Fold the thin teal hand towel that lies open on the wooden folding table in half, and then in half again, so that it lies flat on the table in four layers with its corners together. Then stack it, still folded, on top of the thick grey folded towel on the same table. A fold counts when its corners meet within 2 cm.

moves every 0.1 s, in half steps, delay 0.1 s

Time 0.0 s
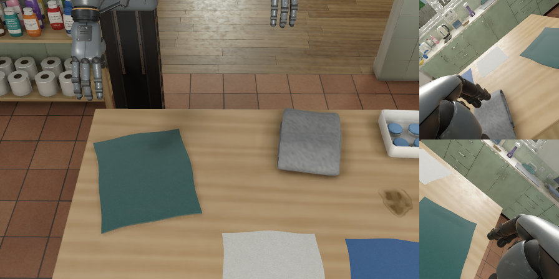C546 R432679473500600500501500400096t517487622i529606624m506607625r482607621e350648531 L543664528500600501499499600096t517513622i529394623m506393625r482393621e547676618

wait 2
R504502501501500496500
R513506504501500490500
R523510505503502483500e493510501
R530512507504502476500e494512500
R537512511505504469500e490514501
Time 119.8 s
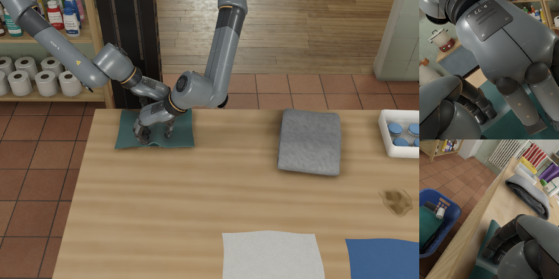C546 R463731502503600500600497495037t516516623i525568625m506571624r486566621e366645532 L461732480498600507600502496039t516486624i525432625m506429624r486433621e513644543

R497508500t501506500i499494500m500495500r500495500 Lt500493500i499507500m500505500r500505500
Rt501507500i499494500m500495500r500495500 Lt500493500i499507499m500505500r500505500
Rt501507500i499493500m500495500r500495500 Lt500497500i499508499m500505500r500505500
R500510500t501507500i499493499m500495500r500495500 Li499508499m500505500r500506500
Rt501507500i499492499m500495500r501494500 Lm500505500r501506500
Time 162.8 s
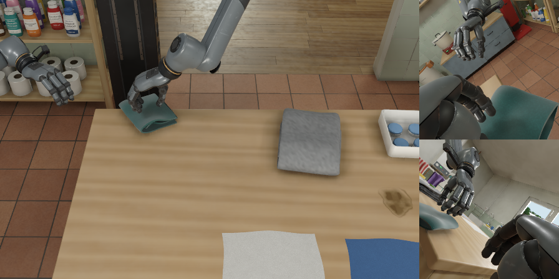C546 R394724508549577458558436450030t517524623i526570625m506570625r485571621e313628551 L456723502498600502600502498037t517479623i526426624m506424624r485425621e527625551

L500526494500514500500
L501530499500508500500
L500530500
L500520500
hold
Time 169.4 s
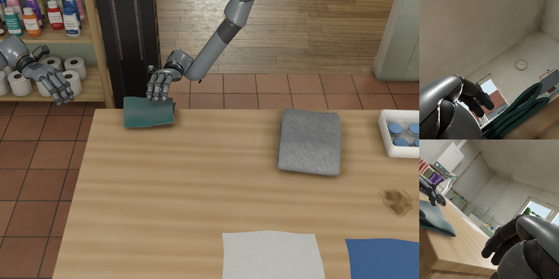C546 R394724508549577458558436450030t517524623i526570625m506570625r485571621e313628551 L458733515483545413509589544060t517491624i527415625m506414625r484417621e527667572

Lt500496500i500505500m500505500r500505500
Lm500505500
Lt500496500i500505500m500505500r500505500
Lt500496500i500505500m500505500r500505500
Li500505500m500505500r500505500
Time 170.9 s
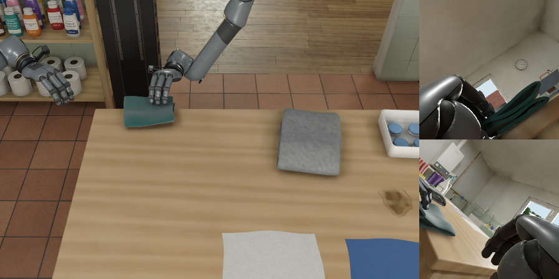C546 R394724508549577458558436450030t517524623i526570625m506570625r485571621e313628551 L458733515483545413509589544019t517473624i525438626m506437626r486439621e526667572

L500502500t500494500i499509499m500507499r501506500
Lt500493499i500504498m500507499r501507499
Lt500497499i500503498m500508499r501508499
Lt501489497i499511497m500505497r501508499
Lt502479494i499517496m500507496r500505498
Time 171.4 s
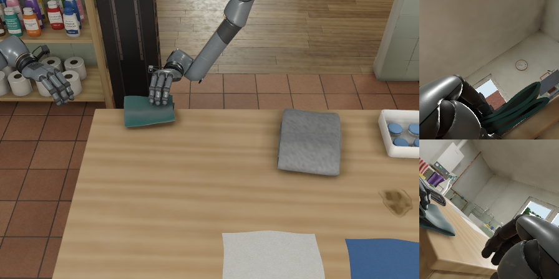C546 R394724508549577458558436450030t517524623i526570625m506570625r485571621e313628551 L458733515483545412509589544014t517471625i525440626m506441627r487444622e526667572

Lt503470489i498521492m500510494r501508497
Lt503470489i498520492
Li498520492r501507497
Lr501508497
hold
Lm500510496
Li498521492
Li498521491
L500502500t504471488m500510495
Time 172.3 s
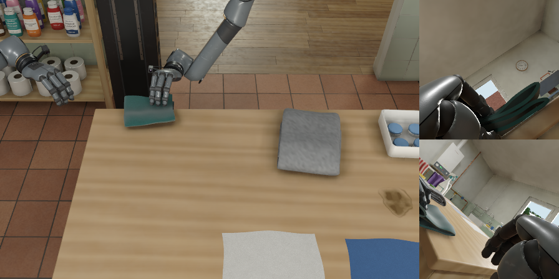C546 R394724508549577458558436450030t517524623i526570625m506570625r485571621e313629551 L458732515483545412509590544008t516468624i524443626m506443626r487446623e526667572

L500488497510500499500i498521491
L500468494517500497500m500510495
L500444492524500496500
L503426489530500496500r501507497e547416498
L507422487531500494500
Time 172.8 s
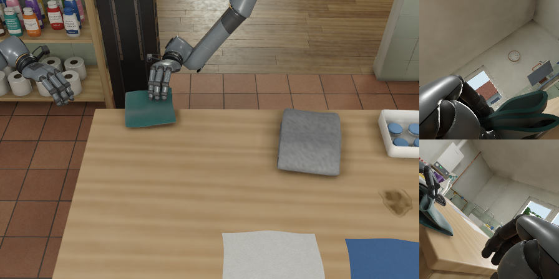C546 R394724508549577458558436450030t517524623i526570625m506570625r485571621e313629551 L458724513484557420511582556007t517467624i524443626m506443625r487449622e532659572

L511424483532500493500
L518430481534500494500
L525436480534500494500
L530438479532500493500
L532442479531500494500
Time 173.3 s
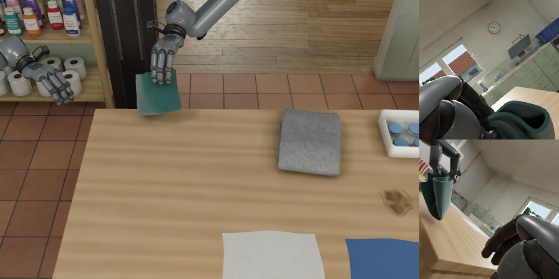C546 R394724508549577458558436450030t517524623i526570625m506570625r485571621e313628551 L463706509489581442516559579007t516467624i524444626m506444625r487450622e543634577

L546444470531502494500
L562448463528502494500
L576458457520502497500
L587468454513504498500
L592474453510504499500
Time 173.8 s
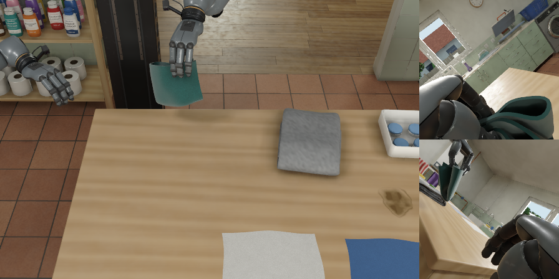C546 R394724508549577458558436450030t517524623i526570625m506570625r485571621e313628551 L480693500492593464520537591007t516468624i524445626m506444625r487451621e546613590

L592476453510504496500
L589478453510504496500
L587476454508504497500
L579482460
L573486466500502500500
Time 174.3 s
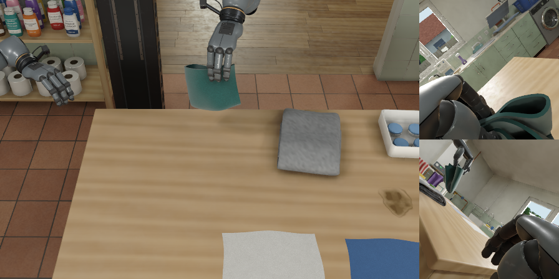C546 R394724508549577458558436450030t517524623i526570625m506570625r485571621e313628551 L505687488493596473525528593007t517468624i524445626m506445624r487451621e546607596

L562492471
L544496481497502500500
L527500490
L523500494496500501500
L521498493493500501500
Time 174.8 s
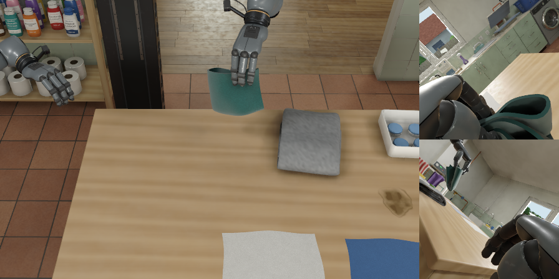C546 R394724508549577458558436450030t517524623i526570625m506570625r485571621e313628551 L518686482492596472526529592007t517468624i524445626m506445624r487451621e546609596

L523500491494502500500
L525500491496502501500
L523496489496500501500
L527500490496500501500
L549498481490502501500
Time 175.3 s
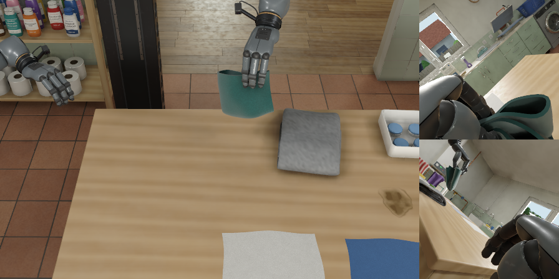C546 R394724508549577458558436450030t517524623i526570625m506570625r485571621e313628551 L524685480491594468526533591007t517468624i524445626m506445624r487451621e547614598

L582500471484504504500
L597502467482504507500e506574494
L600502464482504507500e498574482
L597500464482502504500
L590498465482502504500
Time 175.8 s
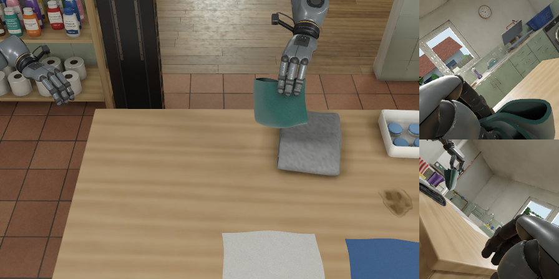C546 R395724508548577458558436450030t517524623i526570625m506570625r485571621e313629551 L548685471485588455528547584007t517468624i524445626m506444625r487451621e548629596

L576500474484502504500m500509496
L556500480489502503500
L534500488
hold
hold
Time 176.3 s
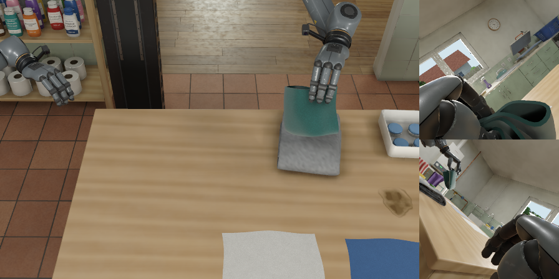C546 R394724508548577458558436449030t517524623i526570625m506570625r485571621e313629551 L563686465481583447528556578007t517468624i524445626m506444625r487451621e545641586

hold
hold
hold
hold
hold
hold
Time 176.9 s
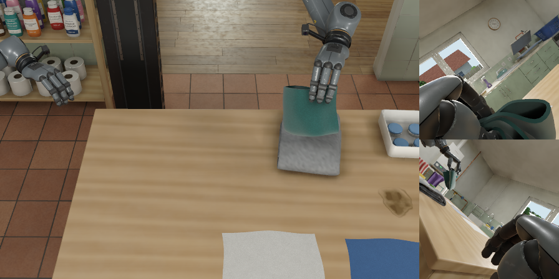C546 R394724508549577458558436450030t517524623i526570625m506570625r485571621e313629551 L563686465482583447528556578007t517468624i524445626m506444625r487451621e545641586

L492518509497500500500
L483540514496500501500
L482550519
L489546520496500501500
L496546527494500503500
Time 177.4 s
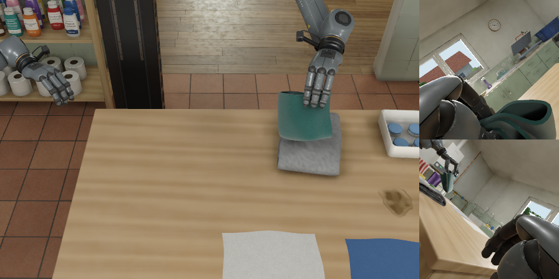C546 R394724508549577458558436450030t517524623i526570625m506570625r485571621e313629551 L560692468481582446527558577007t517468624i524445626m506444625r487450621e545644589

L506542531492500503500
L510538532490500504500
L512534531490500504500
L509520520
L503506506
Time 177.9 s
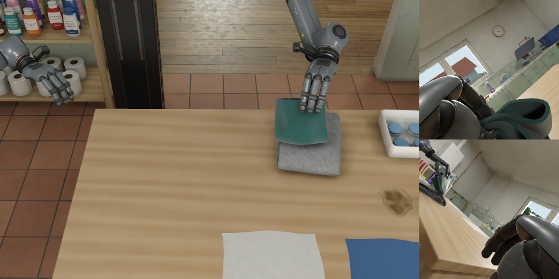C546 R394724508549577458558436450030t517524623i526570625m506570625r485571621e313629551 L561703476479577440525564572007t517467624i524444626m506444625r487450622e543653595

hold
hold
hold
hold
L503500500499496496500
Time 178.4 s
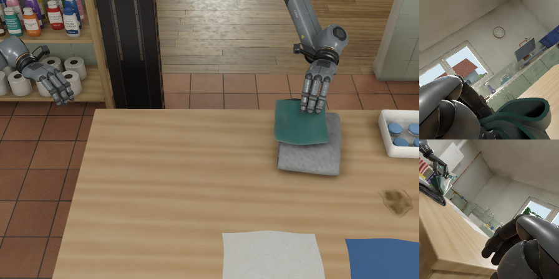C546 R394724508549577458558436450030t517524623i526570625m506570625r485571621e313629551 L562704477479577439525564572007t517467624i524444626m506444625r487450622e543654595

L506500500494492492500
L504500501493492490500
L507500501496490490500
L507500501496490490500
L509502503493490490500
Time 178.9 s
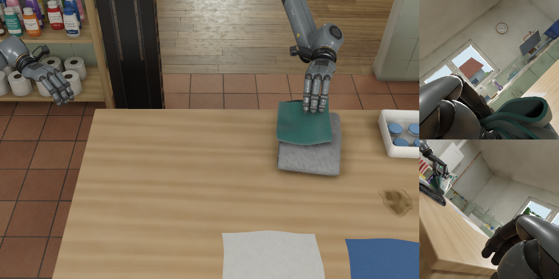C546 R394724508549577458558436450030t517524623i526570625m506570625r485571621e313629551 L564704477490575435525565572007t517467624i524444626m506444625r487450622e542655598

L518504501491492492500
L528508500491492494500
L533510498491494497500
L531512500493498499500
L520508500
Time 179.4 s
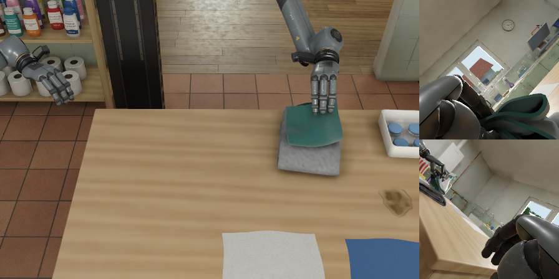C546 R394724508549577458558436450030t517524623i526570625m506570625r485571621e313629551 L570706477498571429524569568007t517467624i524444626m506444625r487450622e540660599

L506502500497498500500
hold
L499498501500500500500
L501500501
hold
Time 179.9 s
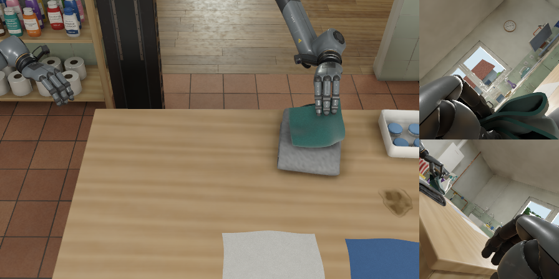C546 R394724508549577458558436450030t517524623i526570625m506570625r485571621e313629551 L572707477498570429524570568007t517467624i524444626m506444625r487450622e539661598

hold
hold
hold
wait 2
L500502506500504506500
L500504514500508508500
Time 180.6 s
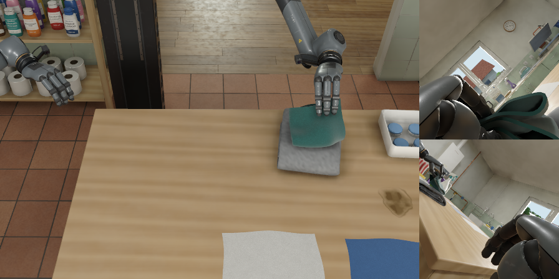C546 R394724508549577458558436450030t517524623i526570625m506570625r485571621e313629551 L572707477498570429524570568007t517467624i524444626m506444625r487450622e539661597

L502504516500510508500
L502504516501510510500
L502502516501510510500
L500504517501510510500
L500506517501508510500
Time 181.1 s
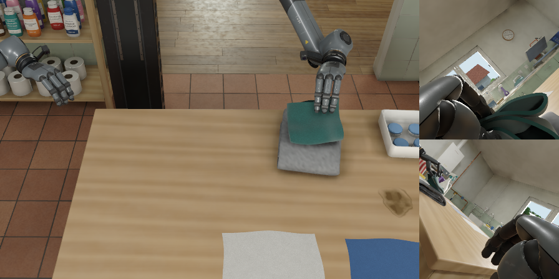C546 R394724508549577458558436450030t517524623i526570625m506570625r485571621e313629551 L572708481485570430524571566007t517467624i524444626m506444625r487450622e540660595

L500508520499508510500
L499512521496510510500
L502518521496510510500
L503526523494506509500
L503530523492502506500
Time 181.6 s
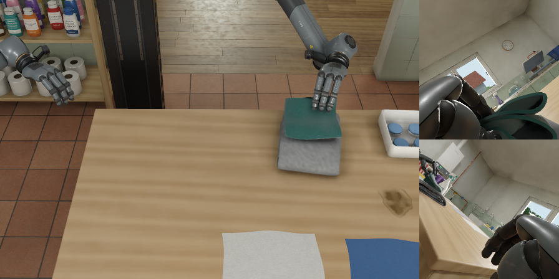C546 R394724508549577458558436450030t517524623i526570625m506570625r485571621e313629551 L571712487473566430522575563007t517467624i524444626m506444625r487450622e538662591

L503528520489500503500
L504526516490498501500e469524463
L501518507e477514475
Le491504492
hold
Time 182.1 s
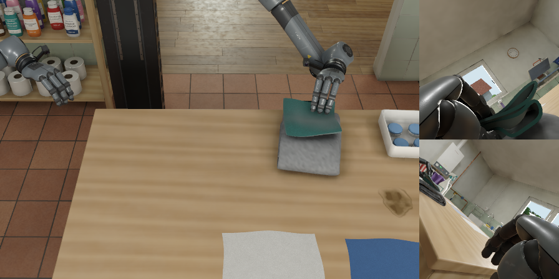C546 R394724508549577458558436450030t517524623i526570625m506570625r485571621e313628551 L572717490471560425520580557007t517468624i524444626m506444625r487450622e531668583

hold
L500502500t503473490i498518493m500508496r500504498
L500498500t501482495i499510496m500504498r500499499
Lt500498499i501494499m500495499r499492500
L501498501t500496499i500498498m500499499
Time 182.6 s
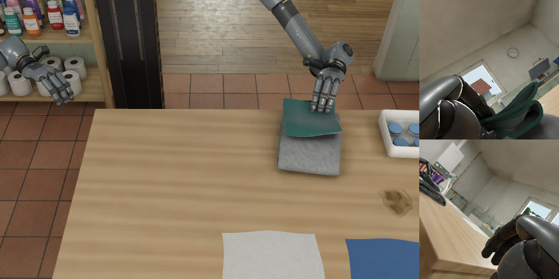C546 R394724508549577458558436450030t517524623i526570625m506570625r485571621e313629551 L572717490471560426520580557009t517468624i524443626m506443625r487448622e532668584

L501500504t500502499i501495498m500494499r499491499
L503500508t500499499i500499498m500498499
L507500516t499505499i501494498m500492499r499491499
L510502521t499503500i500496499m500495500r500496500
L512502528500498497500t499509499i501491499m500489500r499492500
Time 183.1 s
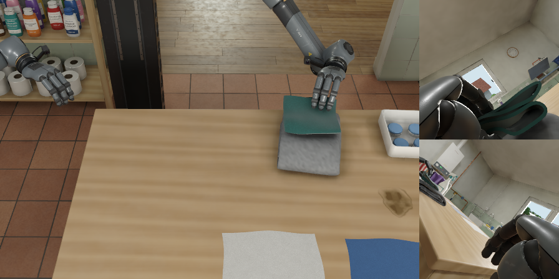C546 R394724508549577458558436450030t517524623i526570625m506570625r485571621e313629551 L573717493472561426520579557021t517471623i525434623m506434624r486435620e533668586

L513498532t500511500i501491501m500491501r499491500
L521492535506498497500t500512500i501494501
L529486534510498496500t500511501m500498500
L537476534513500496500t500509501
L541464529514500494500t500501501
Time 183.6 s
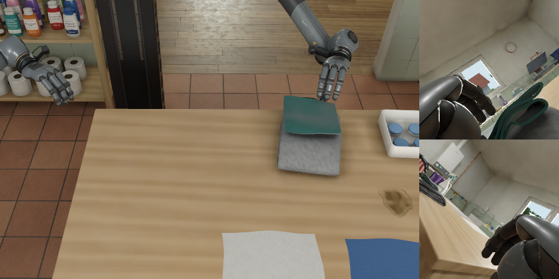C546 R394724508549577458558436450030t517524623i526570625m506570625r485571621e313629551 L579715502475565429522576562043t517484623i526425624m506425624r485425621e537664596

L545458525518500493500t500497500
L547458521521500493500t500496500
L547460518521500493500
L541466515518500493500
L531476508516500493500
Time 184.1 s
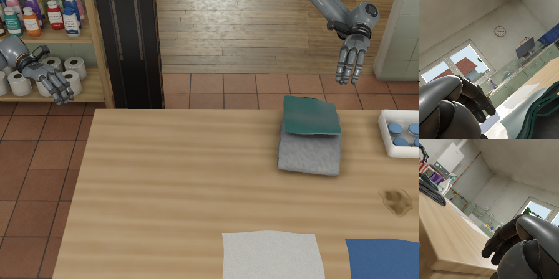C546 R394724508549577458558436450030t517524623i526570625m506570625r485571621e313629551 L592705509480579442526562574041t517482624i526425624m506425624r485425621e543653599

L520486506513500496500
L510492504
hold
hold
hold
L500506503493496501500
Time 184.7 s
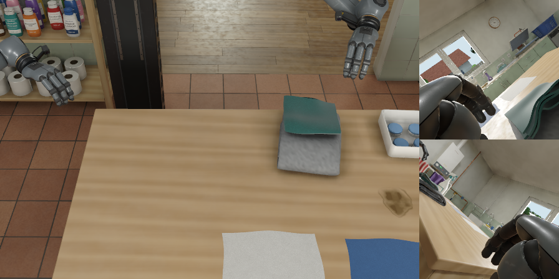C546 R394724508549577458558436450030t517524623i526570625m506570625r485571621e313629551 L596702511482583448528556578041t517482624i526425624m506425624r485425621e544650597

L500514506487490504500
L499520510483486506500
L500522511480484506500
L500524511479482504500
L499526510479482504500
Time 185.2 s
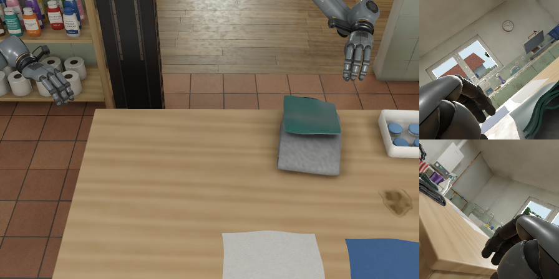C546 R394724508549577458558436450030t517524623i526570625m506570625r485571621e313629551 L596706512484575436518566573041t517482624i526425624m506425624r485425621e544653603

L499526510479484504500
L499524510477484503500
L499524510477484503500
L500524511480484503500
L499520510483486500500
